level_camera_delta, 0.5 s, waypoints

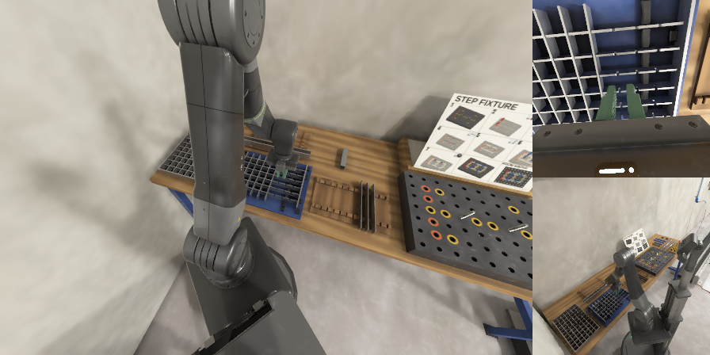R 63 597 443, 1 100 0, 95 -1 -31, 15. Base. Head -32 54. Camera 659, 0 81 58, 100 0 0

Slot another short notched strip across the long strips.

R695502435500500500500 B500500500
